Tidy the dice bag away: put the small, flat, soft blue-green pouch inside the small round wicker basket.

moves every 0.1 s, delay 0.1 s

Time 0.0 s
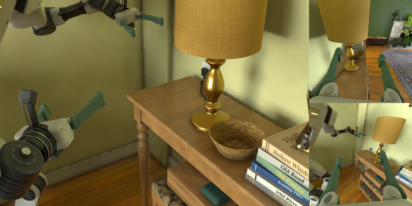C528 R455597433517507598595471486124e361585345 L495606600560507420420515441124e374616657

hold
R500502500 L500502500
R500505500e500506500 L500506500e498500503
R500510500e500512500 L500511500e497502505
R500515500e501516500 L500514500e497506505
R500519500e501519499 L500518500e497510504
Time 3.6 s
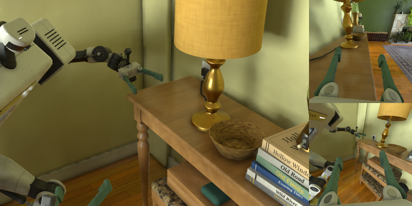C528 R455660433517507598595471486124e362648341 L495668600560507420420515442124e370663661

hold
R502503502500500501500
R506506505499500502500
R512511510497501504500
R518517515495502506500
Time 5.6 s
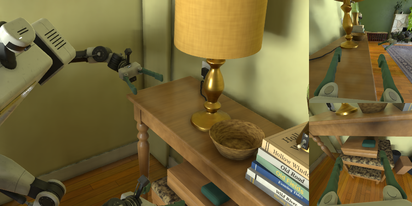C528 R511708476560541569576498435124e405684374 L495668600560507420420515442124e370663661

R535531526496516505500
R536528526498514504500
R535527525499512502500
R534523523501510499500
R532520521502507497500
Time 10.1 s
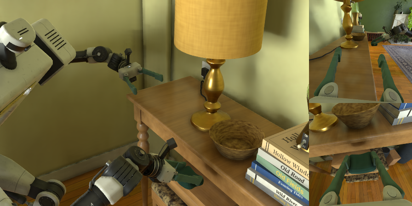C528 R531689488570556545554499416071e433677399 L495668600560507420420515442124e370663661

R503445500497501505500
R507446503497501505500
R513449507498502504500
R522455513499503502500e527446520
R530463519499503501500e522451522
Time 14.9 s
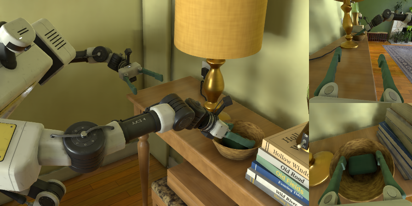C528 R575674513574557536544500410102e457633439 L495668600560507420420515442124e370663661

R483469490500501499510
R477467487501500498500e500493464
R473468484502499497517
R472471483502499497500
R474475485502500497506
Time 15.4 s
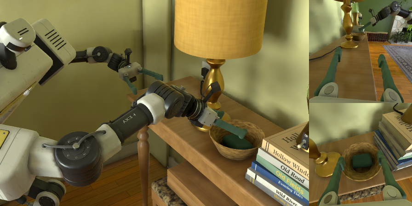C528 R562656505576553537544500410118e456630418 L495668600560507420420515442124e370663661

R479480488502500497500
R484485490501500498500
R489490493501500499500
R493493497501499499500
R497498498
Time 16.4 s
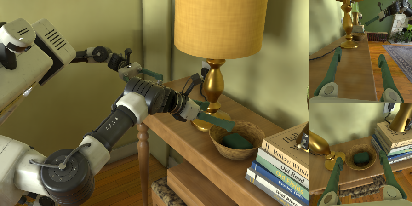C528 R552647500579548539544500410122e454631408 L495668600560507420420515442124e370663661

hold
hold
hold
hold
hold
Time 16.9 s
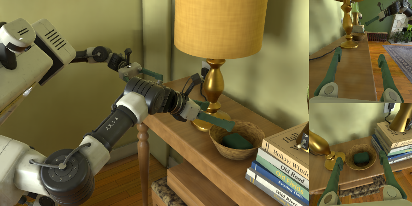C528 R552647500579548539544500410122e454631408 L495668600560507420420515442124e370663661

done
